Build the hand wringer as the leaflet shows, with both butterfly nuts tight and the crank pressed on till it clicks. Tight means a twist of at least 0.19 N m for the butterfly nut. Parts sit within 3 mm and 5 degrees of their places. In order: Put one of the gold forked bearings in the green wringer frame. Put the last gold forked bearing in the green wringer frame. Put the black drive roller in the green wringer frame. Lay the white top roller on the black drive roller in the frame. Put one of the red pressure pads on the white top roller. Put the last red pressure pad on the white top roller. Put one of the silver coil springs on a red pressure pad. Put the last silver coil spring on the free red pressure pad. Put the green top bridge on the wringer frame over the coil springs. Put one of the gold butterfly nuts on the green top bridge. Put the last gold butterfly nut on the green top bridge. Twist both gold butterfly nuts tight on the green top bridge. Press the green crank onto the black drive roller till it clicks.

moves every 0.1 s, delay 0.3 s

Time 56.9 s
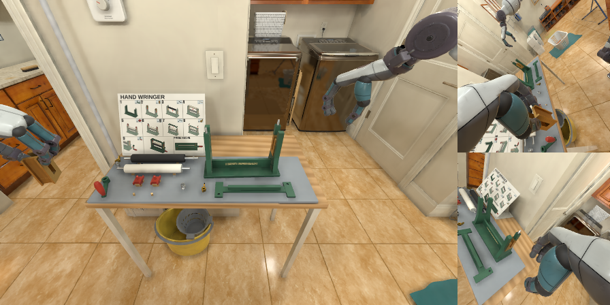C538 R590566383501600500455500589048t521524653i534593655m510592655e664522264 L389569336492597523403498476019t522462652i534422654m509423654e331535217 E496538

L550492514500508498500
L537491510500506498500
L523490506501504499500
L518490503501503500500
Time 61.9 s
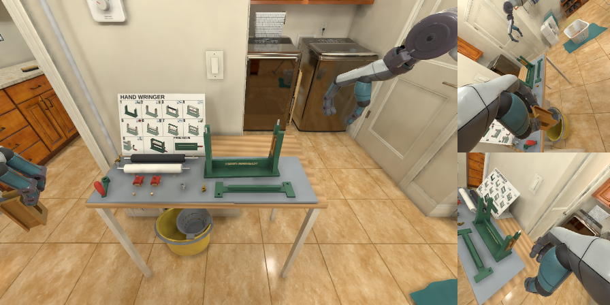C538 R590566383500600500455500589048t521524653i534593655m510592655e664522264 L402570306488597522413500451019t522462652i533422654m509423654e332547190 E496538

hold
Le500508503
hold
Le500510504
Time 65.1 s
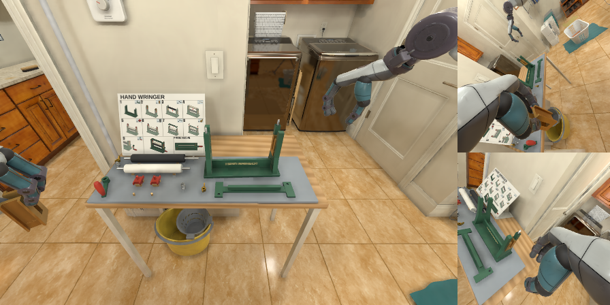C538 R590566383501600500455500589048t521524653i534593655m510592655e664521264 L402570306488597522413500451019t522462652i533422654m510423654e341591214 E496538

L520493524500503500500t504463485e488466517
L523492527501504500500e488461519
L522492527501505500500e488454517
L518493522
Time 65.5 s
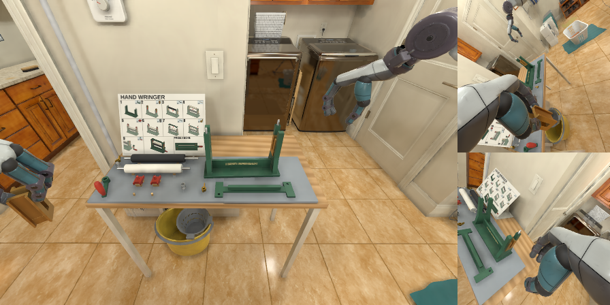C538 R590566383501600500455500589048t521524653i534593655m510592655e664521265 L405570309488597521412500452019t522462652i533422654m510423654e339585216 E496538

L516493518501503499500e504500530
L516494518501503499500e512522540
L517494519501503499500e514522542
L520493524500504499500
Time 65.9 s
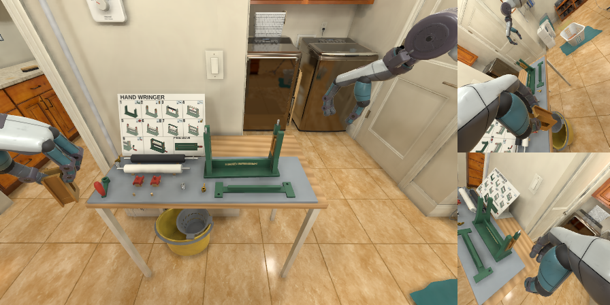C538 R590566383501600500455500589048t521524653i534593655m510592655e664521264 L413568320489597521410499457019t522462652i533422654m510423654e334569224 E496538

L527492531500505500500
L532489538501506500500
L535489541501506500500
L536489542500506500500
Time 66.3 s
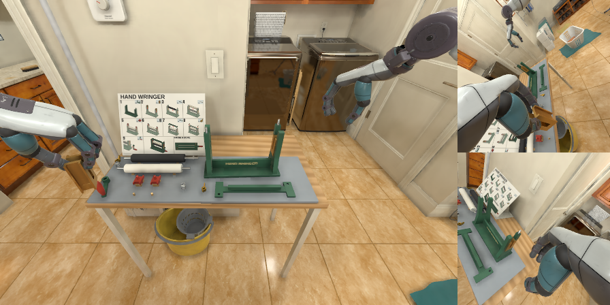C538 R590566383501600500455500589048t521524653i534593655m510592655e664521264 L421565328491597522408500462019t522462652i533422654m510423654e340577242 E496538

L535489541500506500500
L534489540501507500500
L534488540501507500500
L535488540501506500500
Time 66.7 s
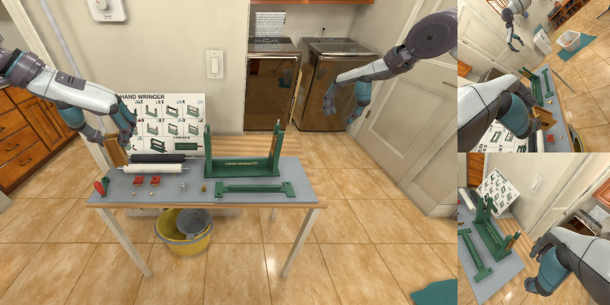C538 R590566383501600500455500589048t521524653i534593655m510592655e664521264 L435561345493597522405500470019t522462652i533422654m510423654e353580268 E496538

L536490542501506500500
L536492543501506499500
L535493543501506499500
L534495542501506500500
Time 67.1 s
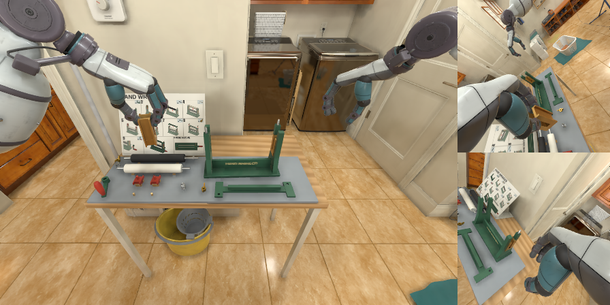C538 R590566383501600500455500589048t521524653i534593655m510592655e664521264 L450557362495597522402500479019t522462652i533422654m510423654e368577289 E496538

L534498541501507500500
L534504541501507500500
L533511541501506500500
L529519536501505499500
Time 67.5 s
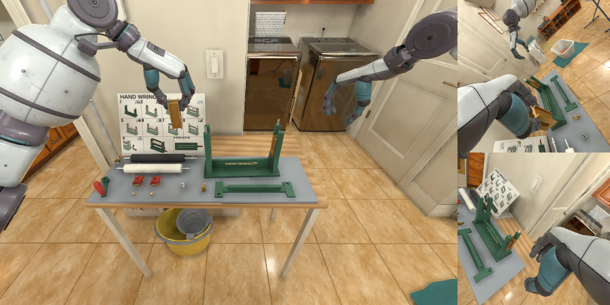C538 R590566383501600500455500589048t521524653i534593655m510592655e664521264 L465555381498598522401500489019t522462652i533422654m510423654e385573305 E496538

L520526527502505499500
L511528516502504500500
L504524507501503500500
L501515501
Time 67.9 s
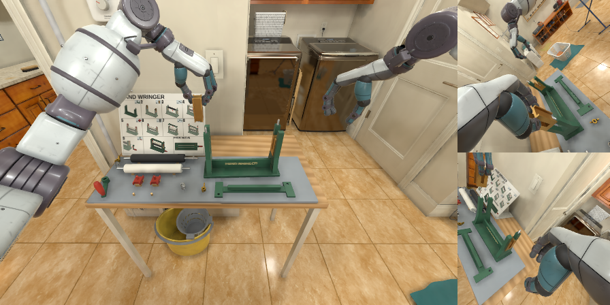C538 R590566383501600500455500589048t521524653i534593655m510592655e664521264 L479559397500598521400500498019t522462652i533422654m510423654e401569315 E496538

hold
hold
L500498500
hold
